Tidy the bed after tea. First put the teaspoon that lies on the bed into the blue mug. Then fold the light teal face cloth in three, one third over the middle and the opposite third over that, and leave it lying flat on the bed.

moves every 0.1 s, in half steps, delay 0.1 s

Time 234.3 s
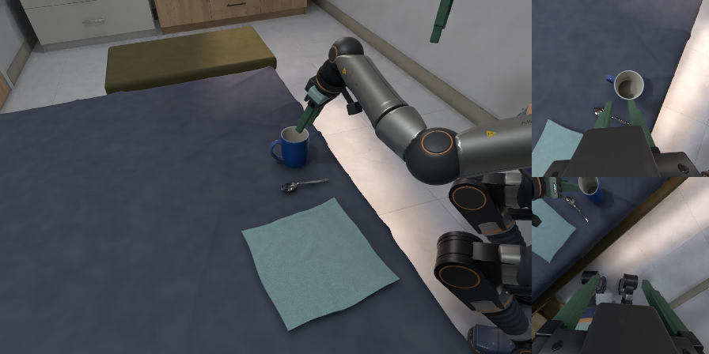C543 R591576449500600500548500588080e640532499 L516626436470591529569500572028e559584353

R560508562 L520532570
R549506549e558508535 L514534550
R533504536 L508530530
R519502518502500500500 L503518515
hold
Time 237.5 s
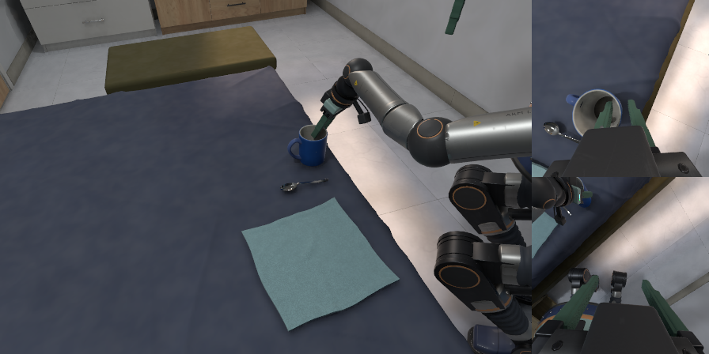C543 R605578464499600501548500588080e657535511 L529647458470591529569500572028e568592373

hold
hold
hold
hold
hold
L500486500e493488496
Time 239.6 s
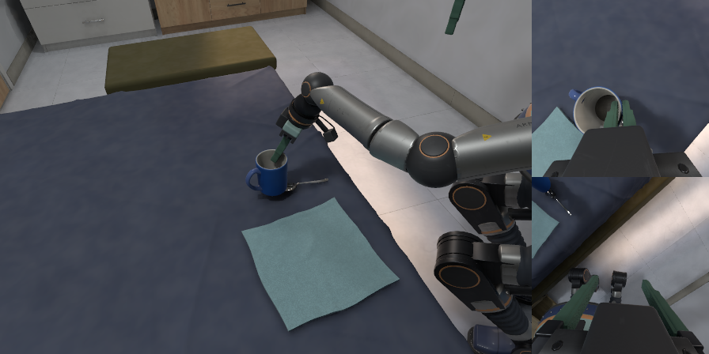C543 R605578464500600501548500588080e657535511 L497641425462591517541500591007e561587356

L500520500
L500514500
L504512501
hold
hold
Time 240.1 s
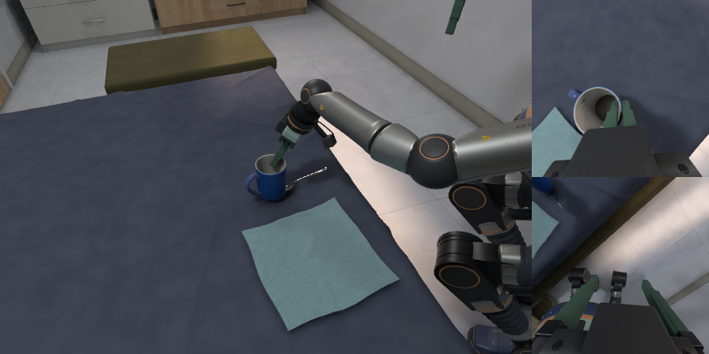C543 R605578464499600501548500588080e657535511 L497645424461590517540501592007e561589356

hold
hold
L502512500500500498521
hold
hold
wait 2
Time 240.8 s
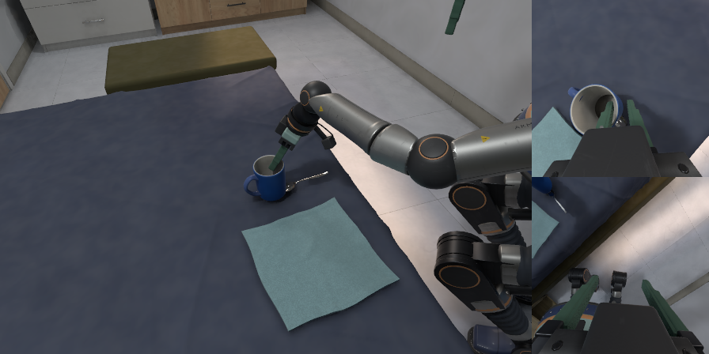C543 R605578464500600501548500588080e657535511 L497646424461591517540500592024e561589356

hold
hold
hold
hold
L507488497
L511472494
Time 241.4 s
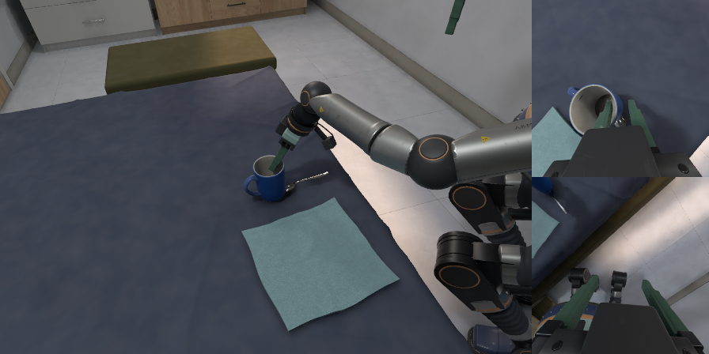C543 R605578464499600501548500588080e657535511 L497646424461591517540500592028e562589356

L520454492502498500500
L527446489500494498500
L540456494499482496500
L551472503499470494500
L552482507500464492500
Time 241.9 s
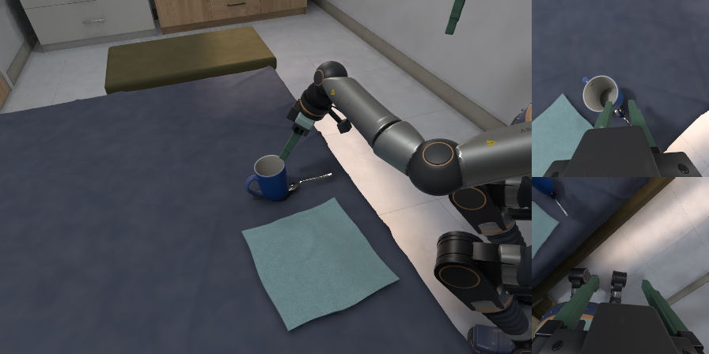C543 R605578464500600501548500588080e657535511 L504636422462591515534499594028e560587351

L552488507500462490500
L552490507498462489500
L552492507498464489500e504496528
L552492507500464492500
L552496507500462492500
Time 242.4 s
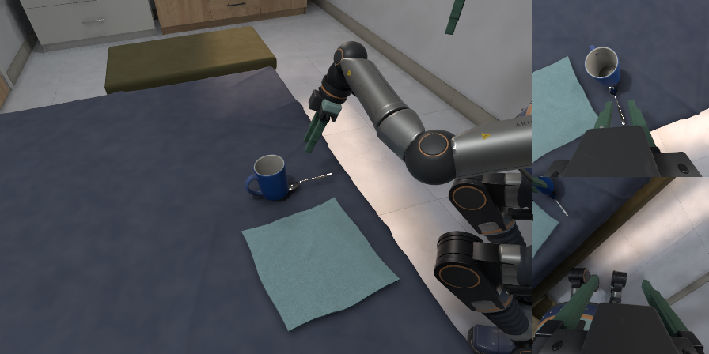C543 R605578464499600501548500588080e657535511 L519632424468595501497498600028e561588357

L551510509500464490500
L548526506498466491500
L532546505499478494500
L514560503500492498500
L502556498
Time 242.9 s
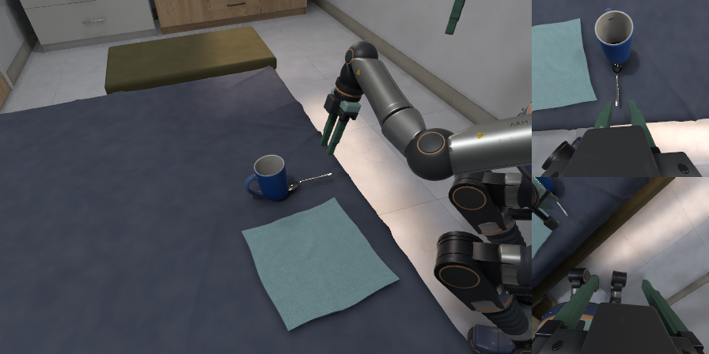C543 R605578464499600501548500588080e657535511 L530637426475597492471500596028e564592364

L500538500500500500500
L500518500
hold
L500500500
hold
L500502500
L500508500
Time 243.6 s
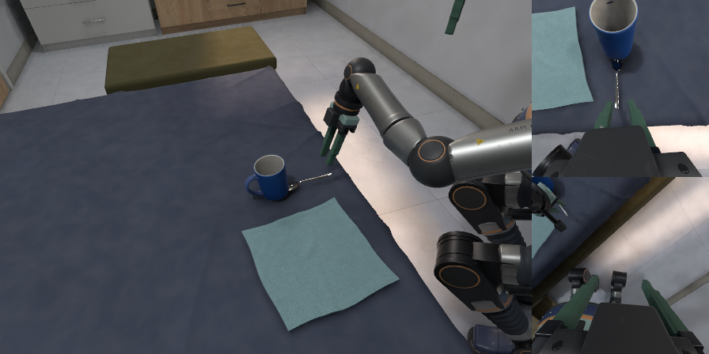C543 R605578464499600501548500588080e657535511 L531646426475597492470500595028e566595363

L498514498500502500500
L498522498500504500500
L499528496500506500500
L499532494500506500500
L499532494500504500500
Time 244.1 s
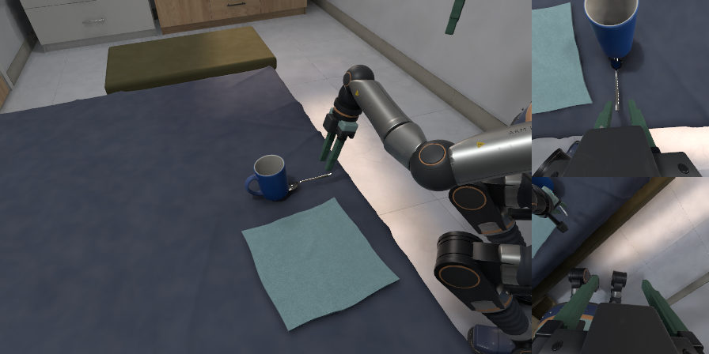C543 R605578464499600501548500588080e657535511 L530650426475597493472500596028e567597362

L497532495500504500500e500506492
L499530494500506500500
R500500500 L499524496
L500518498
L500510498500502500500
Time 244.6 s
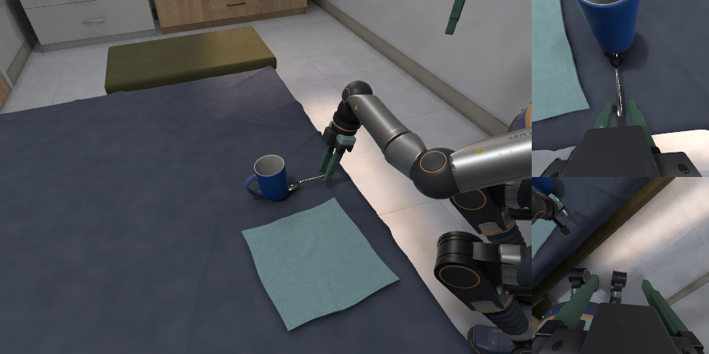C543 R605578464500600501548500588080e657535511 L530658424475597494476500597028e568600360

hold
hold
hold
L500500502500500500472
hold
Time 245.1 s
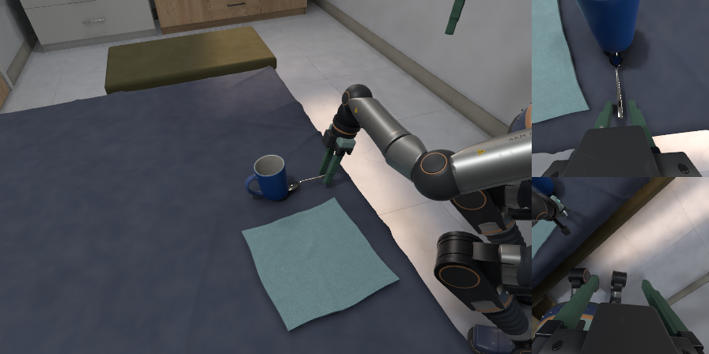C543 R605578464499600501548500588080e657535511 L530660424475597494477500597028e568600360

hold
hold
hold
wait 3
L504498501
L510496502
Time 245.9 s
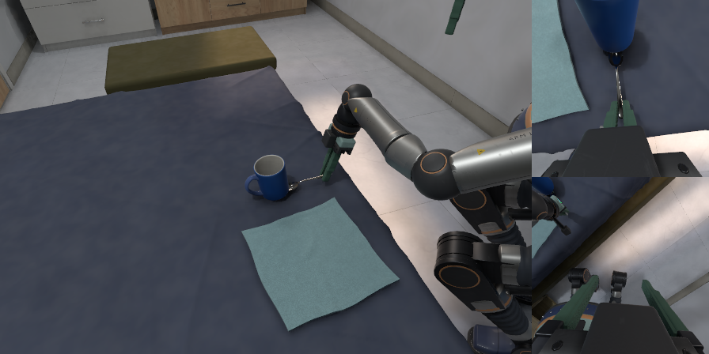C543 R605578464499600501548500588080e657536511 L530660424475597494477500597008e568600360

L516496503
L522494505
L525490505
L523482505
L516466503
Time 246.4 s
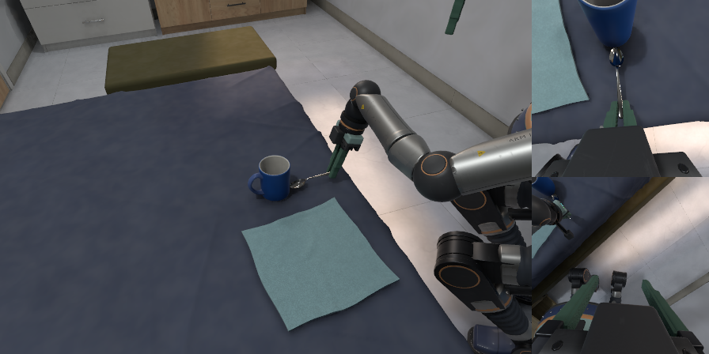C543 R605578464500600501548500588080e657536511 L535658425475597494477500597008e568601360

L508450502
L504442501
L502442500
L500454500
L500468500
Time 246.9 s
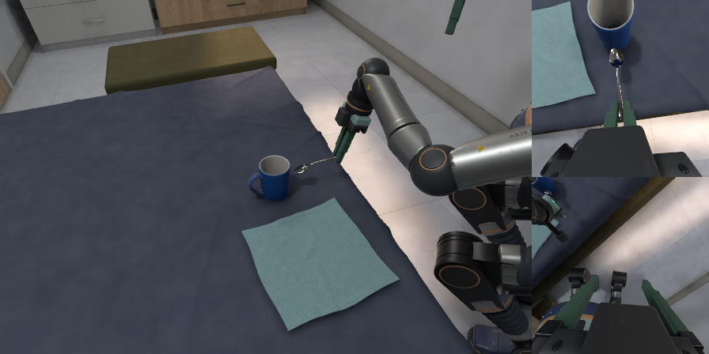C543 R605578464499600501548500588080e657536511 L537644426474597494477500597008e566597360

L500482500
hold
L500500500
hold
L500498500500498500500
L500482502505496497500
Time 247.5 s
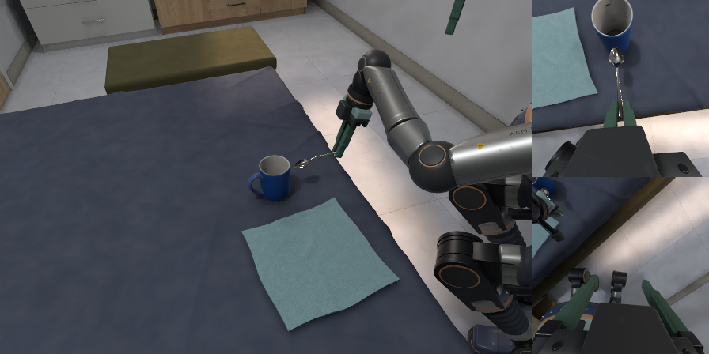C543 R605578464499600501548500588080e657536511 L537641426475597494477500597008e566596361

L497462505509492494500e491482494
L492442507517488489500
L490430510521484486500
L484436509524482485500
L480446506524480483500
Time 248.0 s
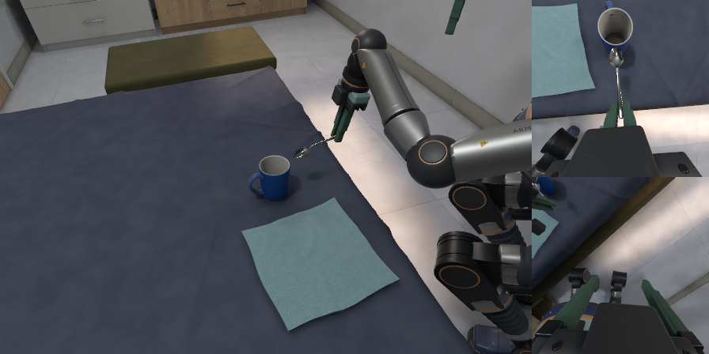C543 R605578464499600501548500588080e657535511 L536627428483598506467489594008e563592360

L474458505526480483500
L472464504526480483500
L473472502526480485500
L473476502526480485500
L471480500526480483500
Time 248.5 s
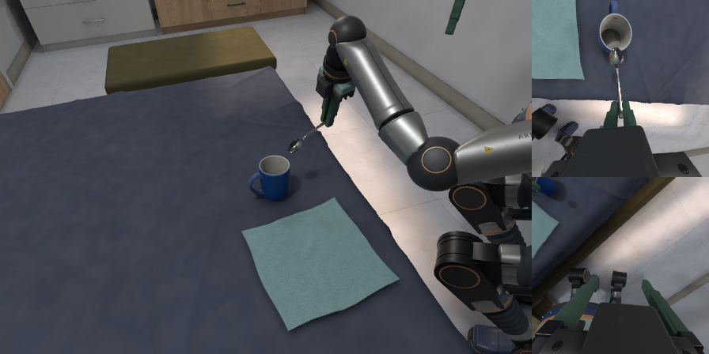C543 R605578464499600501548500588080e657535511 L529618428494597525449476583008e562590356

L472482496526480483500
L472484496526480485500
L472486496524480485500
L473490494524480483500
L473490492526480483500
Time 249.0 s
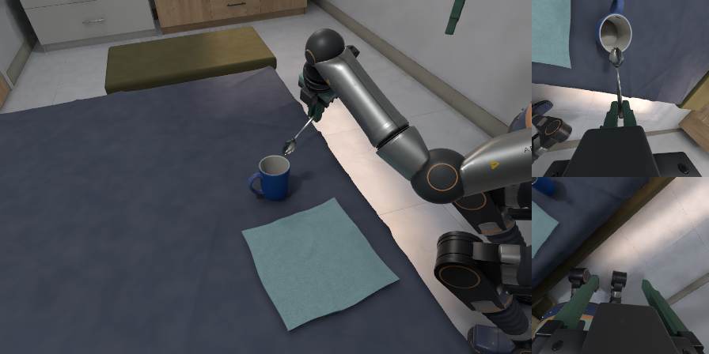C543 R605578464499600501548500588080e657535511 L521612428502587550429467562008e562592351

L471492492526480483500
L471492490526480485500
L471492490526480485500
L471490492524480485500
L477494493519484486500
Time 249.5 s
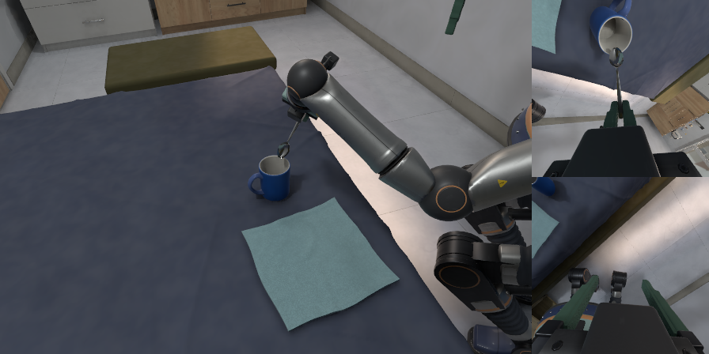C543 R605578464499600501548500588080e657535511 L514610425503573568415466541008e564597346

L483496494514488491500e503506486
L490498498509494496500
hold
L500500500500500500500
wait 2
L500510500
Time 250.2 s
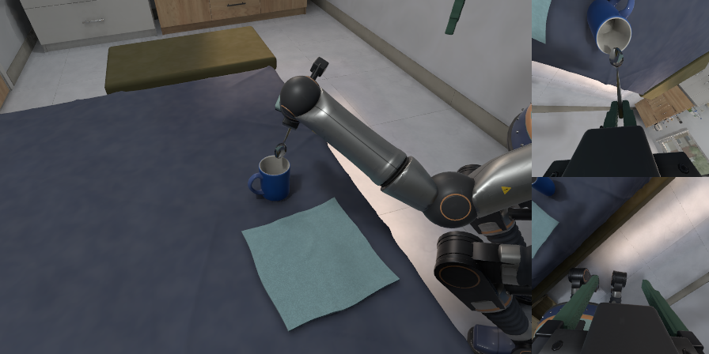C543 R605578464499600501548500588080e657535511 L510609424502564577410468529008e565598344

L498524500
L497540497
L493548496
L493548496
L492546498
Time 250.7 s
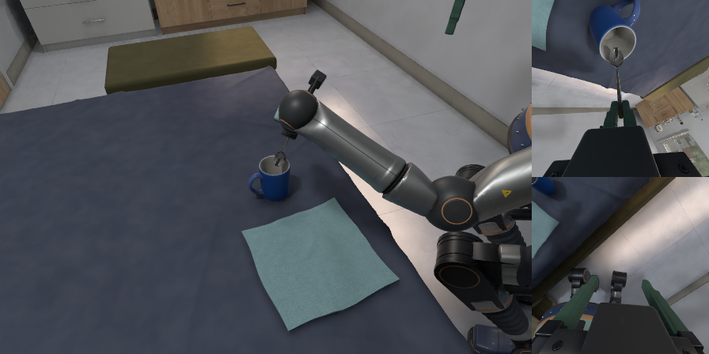C543 R605578464499600501548500588080e657535511 L509616423502564577410468529008e567601344

L490542498
L490538498
L491534496
L489530496
L488528497
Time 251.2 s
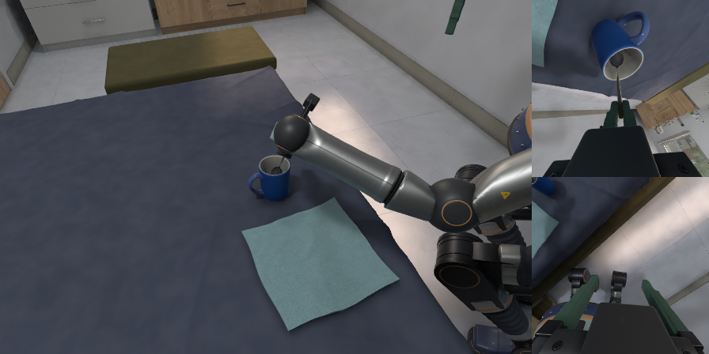C543 R605578464499600501548500588080e657535511 L507627423502564577410468529008e568603345

L488528497
L491522496
L494516499
hold
hold
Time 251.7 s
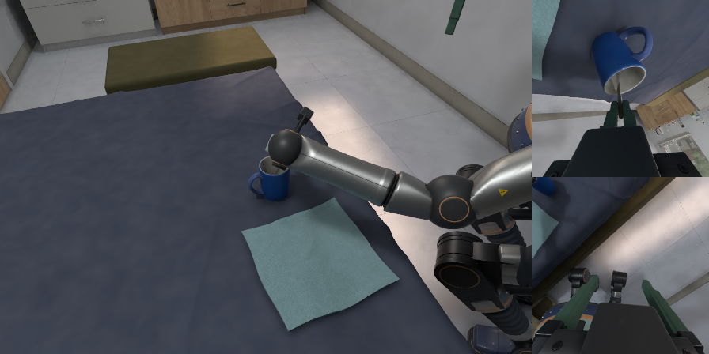C543 R605578464499600501548500588080e657535511 L504634422502564577410468529008e568602347

hold
L500500498500500500524
hold
L500500500
hold
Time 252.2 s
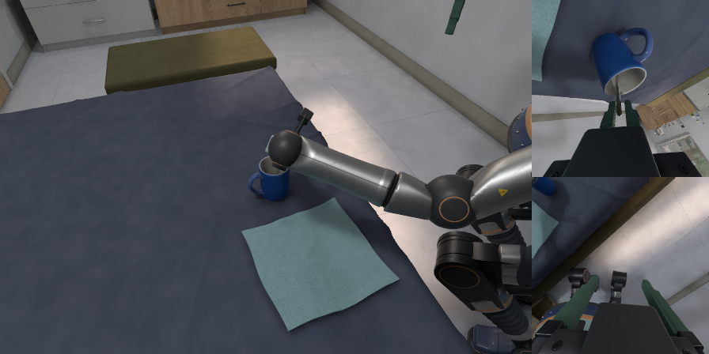C543 R605578464499600501548500588080e657535511 L504634422502564577410468529020e568602347

hold
hold
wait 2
L498490491
L497476483
L498462471498502500500
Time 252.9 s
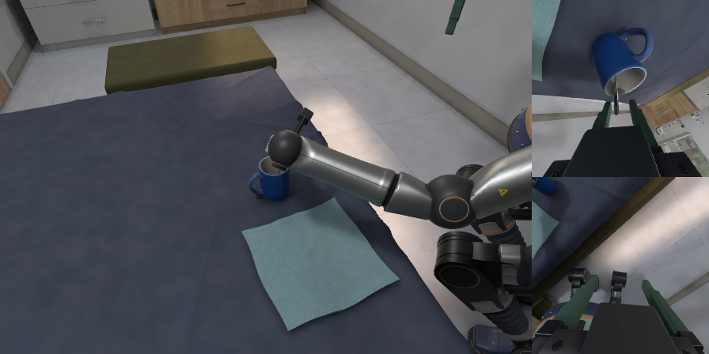C543 R605578464499600501548500588080e657535511 L504634422502564577410468529032e568602346

L499456465495504503500
L499462467490510510500
L500474471483518515500
L500486480480522518500
L499494484479522520500
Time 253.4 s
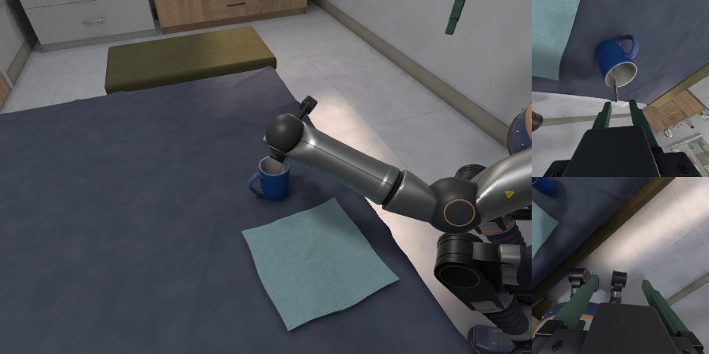C543 R605578464500600501548500588080e657535511 L504624413503570571415465538032e565598342

L501502488479522520500
L502504492479522520500
L501504494479522520500
L501506494477522520500
L499506494477522520500
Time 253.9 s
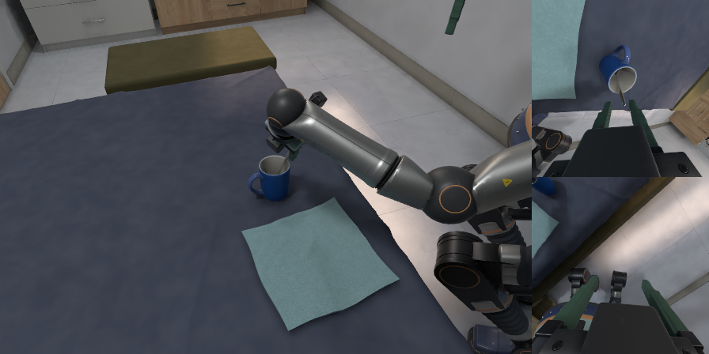C543 R605578464500600501548500588080e657535511 L504624410502582557430460559032e563594343

L499508494479522520500
L499508496479522520500
L497508495479522520500
L497508495480520518500
L497508495479520520500
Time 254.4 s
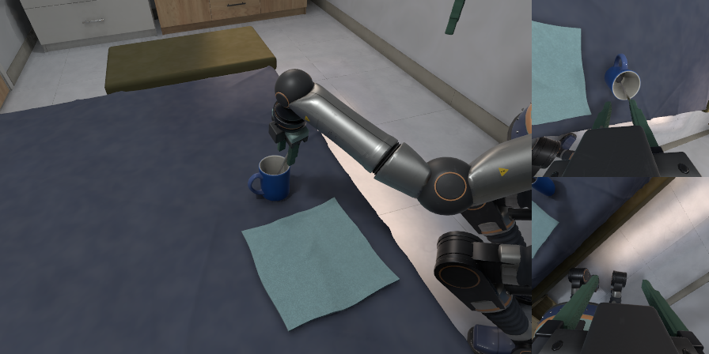C543 R605578464500600501548500588080e657535511 L504626409495592539452464580032e561591345

L495510497479522520500
L495512497477522520500
L495512497477522520500
L493512496479522520500
L492514498479522520500
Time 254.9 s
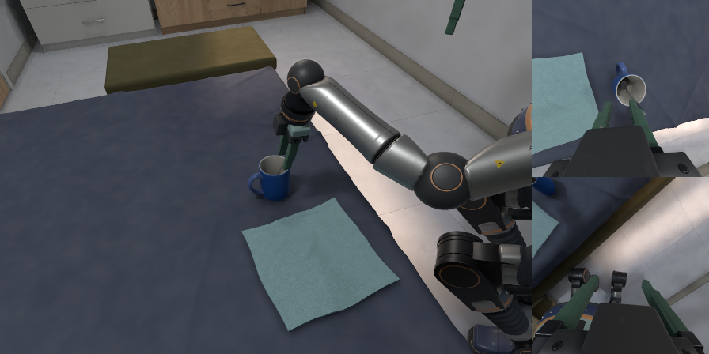C543 R605578464499600501548500588080e657535511 L503629408482596520478477595032e561590346

L492514500479522520500
L492514500479520520500
L492514498480520518500
L494512501485518515500
L496508501489512512500
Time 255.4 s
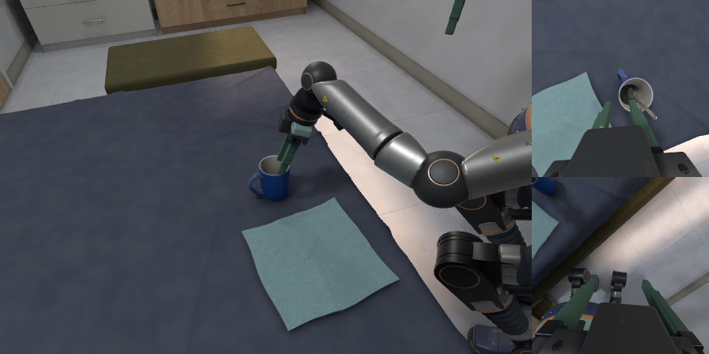C543 R605578464499600501548500588080e657535511 L500633407467594505501494600032e561590348

L498504500
L498500500498502502500
hold
L500500500
L500502500e497494497
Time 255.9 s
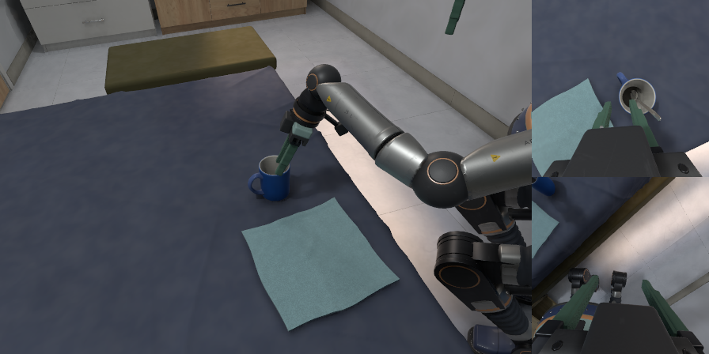C543 R605578464499600501548500588080e657535511 L500634407462593502507500600032e561591348

L496510501
L490518500
L485530501
L483536503
L483538503
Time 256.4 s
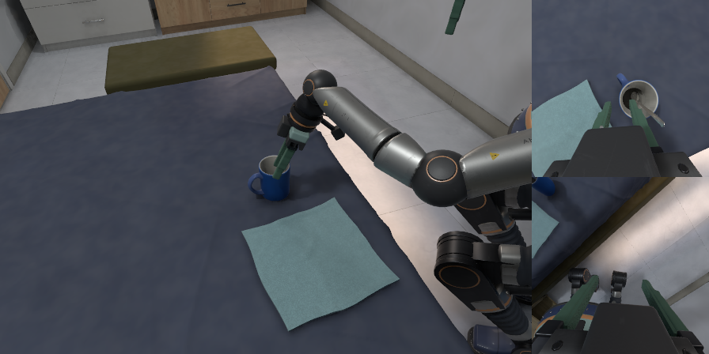C543 R605578464499600501548500588080e657535511 L497638407462593502507500600032e561591349

L484534501
L487528501
L492520500
L496510499
hold
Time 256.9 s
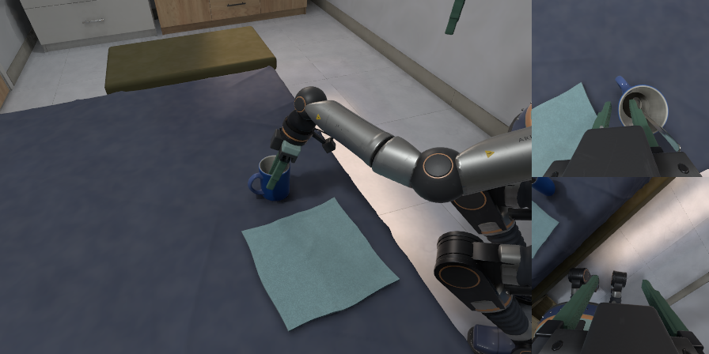C543 R605578464499600501548500588080e657535511 L494647408463593502506500600032e562592352

hold
L500500500500500500468
L500500500
hold
hold
hold
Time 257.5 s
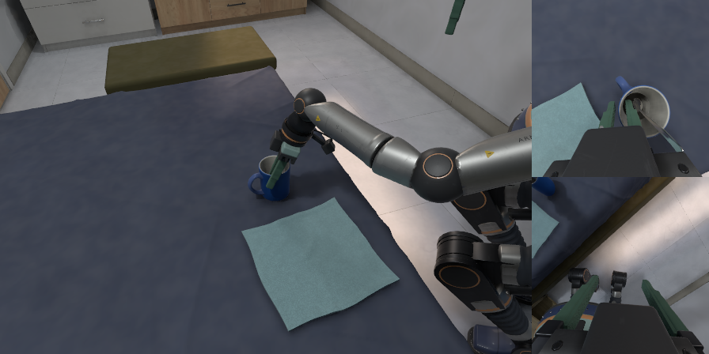C543 R605578464499600501548500588080e657535511 L494647408462593502506500600018e562593352

hold
hold
hold
L500488498
L501472496
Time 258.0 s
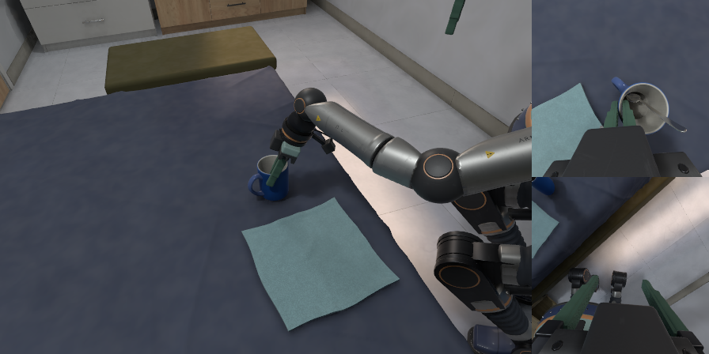C543 R605578464499600501548500588080e657535511 L494647408462593503507499600007e562593352

L497448495
L496438481502498500500
L494456450502494500500
L494482421502492500500
L493496407500492500500
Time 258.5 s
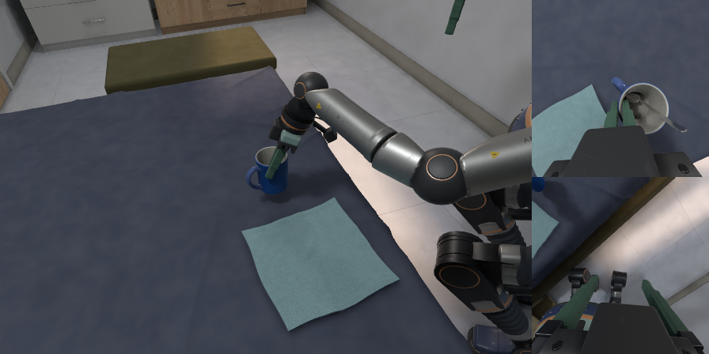C543 R605578464500600501548500588080e657535511 L493636402462593502505500600007e561590347

L492498404500492500500e506496424
L492498404500492498500
L492498404500492500500
L491498406500492500500
L492500404500492500500
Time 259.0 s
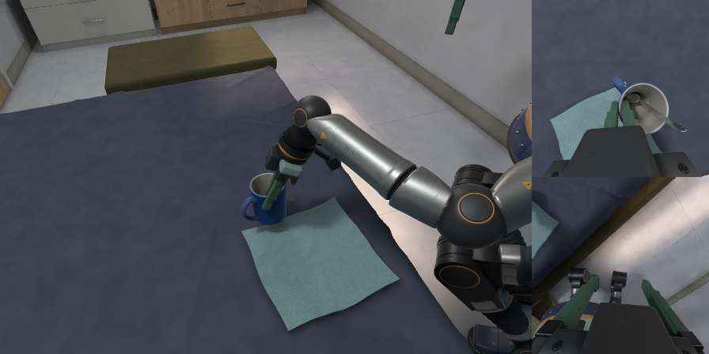C543 R605578464500600501548500588080e657535511 L492636379463593499498500600007e563589326

L492498404500492500500
L492498404500492500500
L492498404500492500500
L492500402500492500500
L494500405500492500500
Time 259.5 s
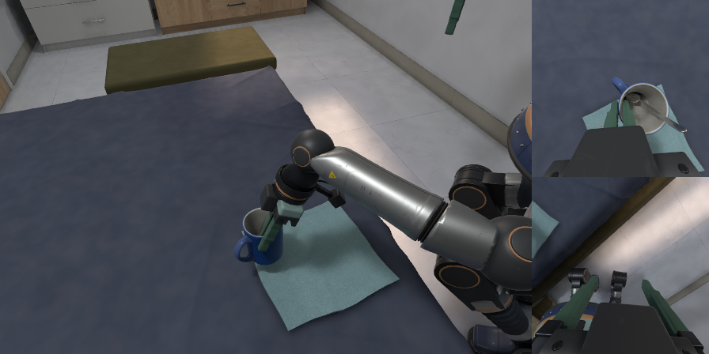C543 R605578464500600501548500588080e657535511 L490636350463593496490500599007e569587310

L491498406500492500500
L492498404500492500500
L493500407500492500500e520474463
L495510419500494500500
L495524438500494500500
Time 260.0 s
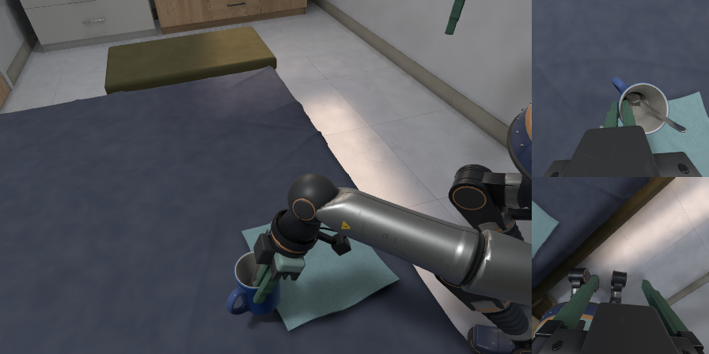C543 R605578464500600501548500588080e657535511 L488636326463593494483500599007e575581299

L497536465
L501538488
L509534504
L517528508
L524514511
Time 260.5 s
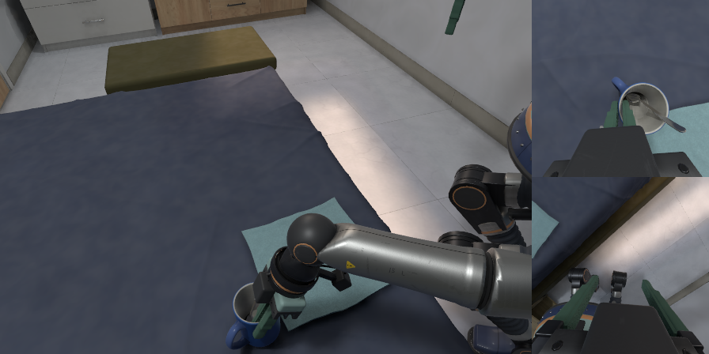C543 R605578464500600501548500588080e657535511 L488645315464593492480501598007e577582298

L535508516
L541506517501502496500
L542506515
L542506515
L542506515
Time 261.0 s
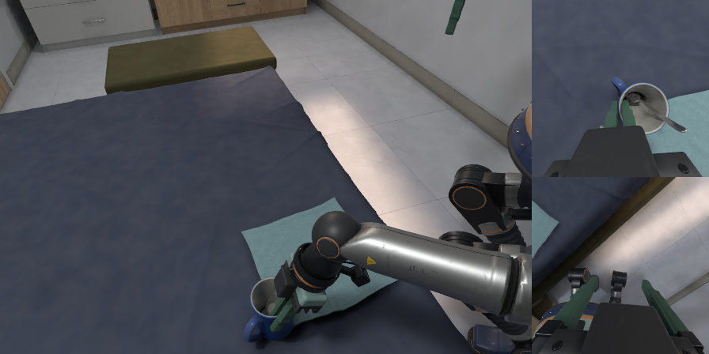C543 R605578464500600501548500588080e657535511 L496646319461592493480499598007e581579292

L542506515
L538504514
L525502509
L508498502
L495496497
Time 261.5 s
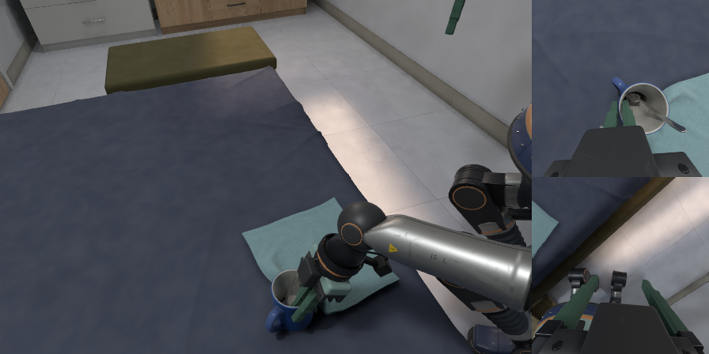C543 R605578464500600501548500588080e657535511 L504646323462592493480499598007e584575288

L487494493
L489494494
hold
hold
L498496502
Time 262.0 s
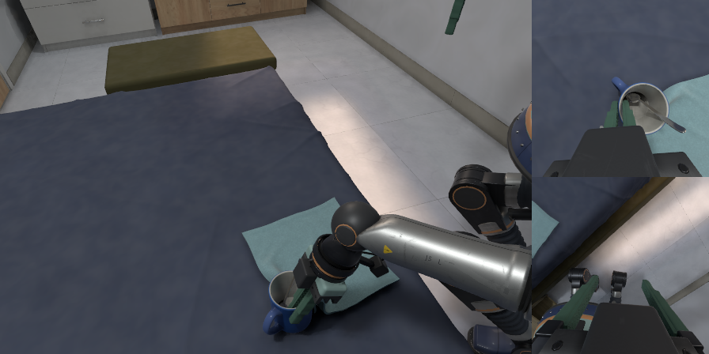C543 R605578464500600501548500588080e657535511 L503646322464593493480500598007e584576289

L498494500
L496484499
L494468499
L490452498
L491442502502502500500
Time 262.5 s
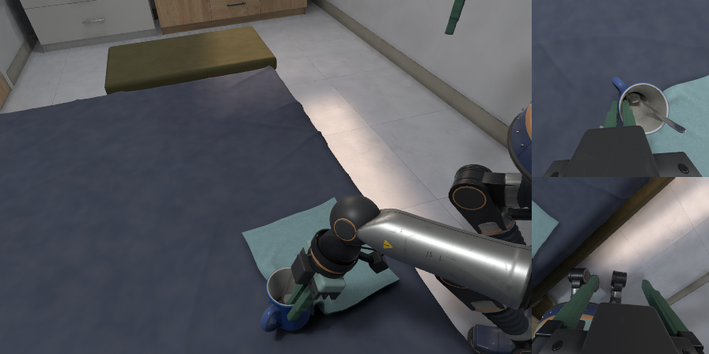C543 R605578464500600501548500588080e657535511 L502641322463593493481500598007e584575289

L505450532502514500500
L525468567500526500500
L536488590500532502500
L541498597502534502500
L545504597502536500500
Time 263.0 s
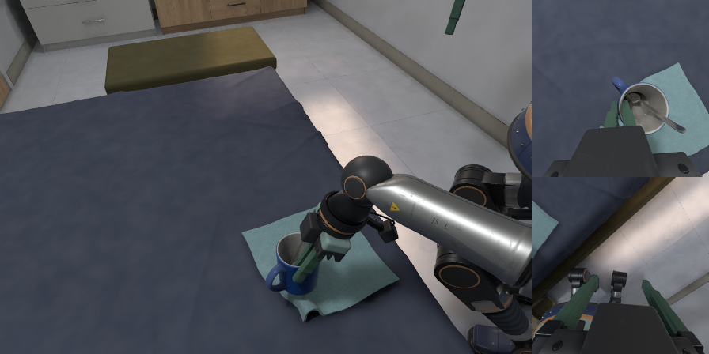C543 R605578464500600501548500588080e657535511 L507633336462593500500500600007e583574289

L546504600500538498500
L546504600500536498500
L544504599502536500500e482530529
L546504600502536500500e479528532
L547502598502536500500e477530540
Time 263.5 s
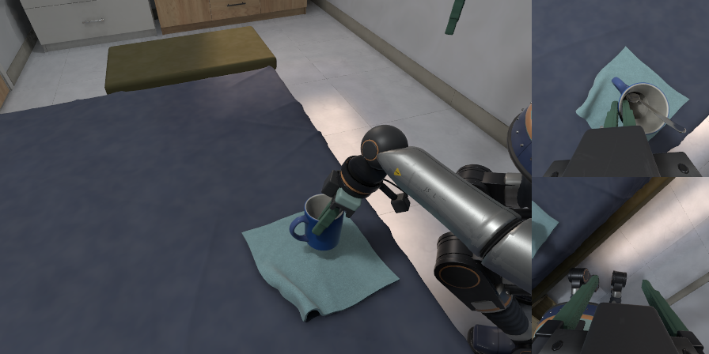C543 R605578464500600501548499588080e657535511 L518634363465593512534500594007e579582295

L546502600502538500500e478534546
L547504598502536498500e477532550
L547504598502536498500
L547502598502536500500
L547502598502536500500
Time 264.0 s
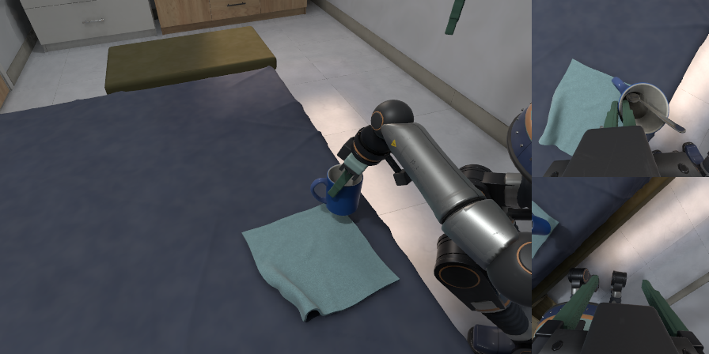C543 R605578464500600501548499588080e657535511 L531636390471593524564500577007e572590308

L544506591502534500500
L534522569502526500500
L523536544500518500500
L510542521500508498500
L501538504
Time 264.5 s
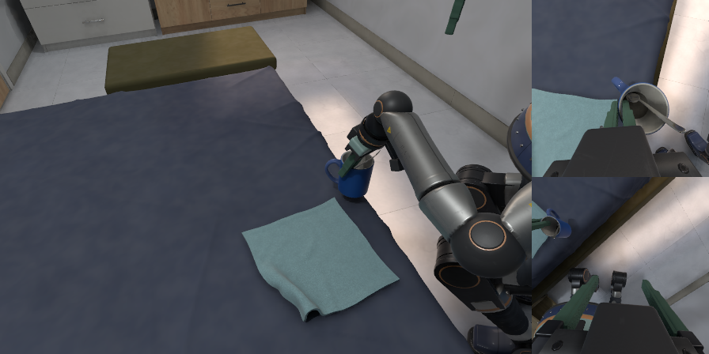C543 R605578464500600501548500588080e657535511 L539642409478593530580500559007e569598322

L485524493
L472512486
L465502482500500500500
L461502481
L463502484
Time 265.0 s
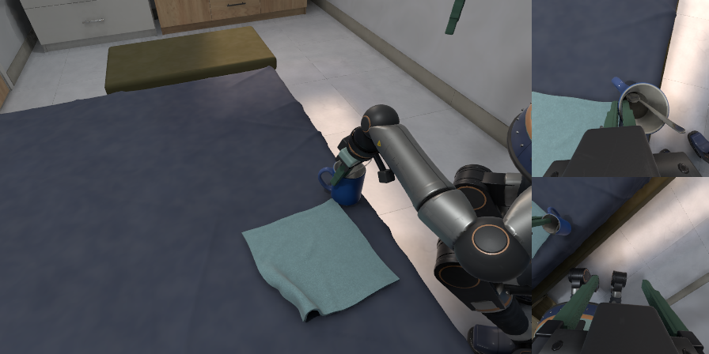C543 R605578464499600501548500588080e657535511 L533647406479592532581499559007e570599321

L463502482
L463502482
L463502482
L463502482
L465502484
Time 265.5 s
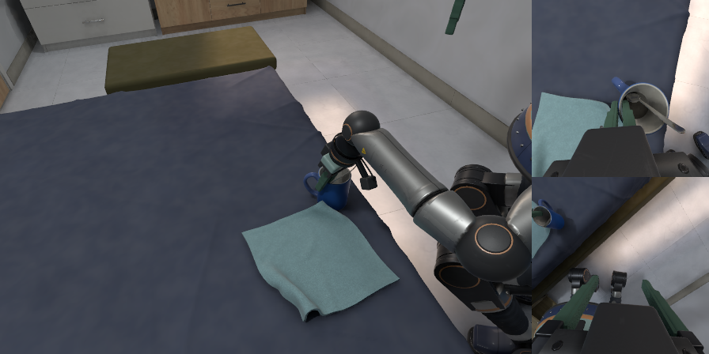C543 R605578464499600501548500588080e657535511 L524647402479592532581498559007e569597320

L481498492
L500496500
L511492504
L515492507
L511492506
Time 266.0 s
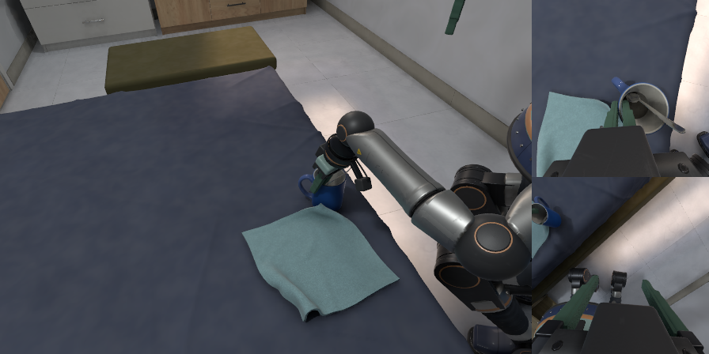C543 R605578464500600501548500588080e657536511 L521646401478593530580500559007e569596320

hold
hold
hold
L498488510500498500500
L495478522500496500500
L493472541500490500500
